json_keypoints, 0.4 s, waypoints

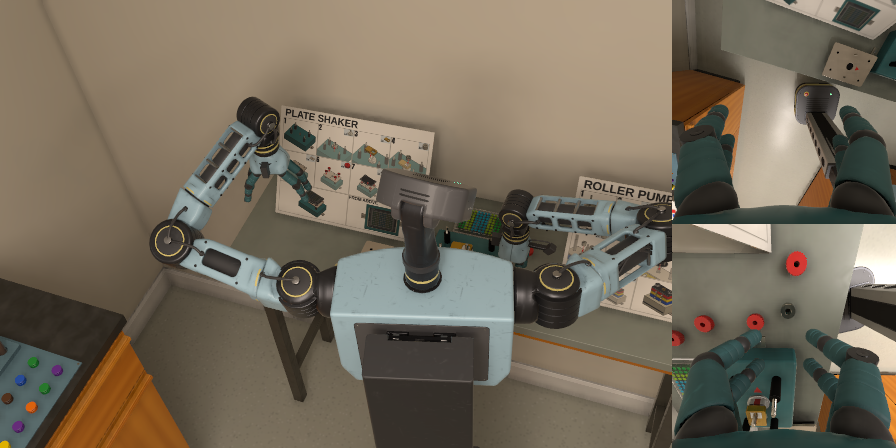R 370 -180 79, 0 0 -100, -97 25 0, 45, tips 19 -31 131, 19 30 131, -19 30 131, -19 -30 131. L 378 346 345, 0 0 -100, 0 -100 0, 112, tips 19 66 131, 19 -66 131, -19 -66 131, -19 66 131. Base. Camera -830 -96 1638, 64 17 -75, 12 -99 -12
{"right": {"points": [369.7, -180.1, 199.1, 401.7, -187.8, 79.2, 338.7, -171.8, 79.0], "thumb": [18.7, -30.8, 130.8], "index": [18.6, 30.4, 131.0], "middle": [-18.6, 30.1, 130.7], "ring": [-18.6, -30.2, 130.7]}, "left": {"points": [378.6, 346.5, 465.2, 378.4, 280.4, 345.3, 378.4, 412.1, 345.1], "thumb": [18.6, 66.1, 131.0], "index": [18.6, -66.1, 131.0], "middle": [-18.6, -66.1, 131.0], "ring": [-18.6, 66.1, 131.0]}, "base": [0.0, 0.0, 0.000]}

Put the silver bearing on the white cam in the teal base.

{"right": {"points": [361.8, -191.1, 163.8, 393.1, -199.4, 43.7, 329.4, -183.6, 43.9], "index": [18.6, 30.7, 130.4], "middle": [-18.6, 31.0, 130.8], "ring": [-18.6, -30.9, 130.8]}, "left": {"points": [379.3, 346.7, 464.6, 379.1, 280.7, 344.7, 379.0, 412.4, 344.6]}, "base": [0.0, -0.2, 0.000]}
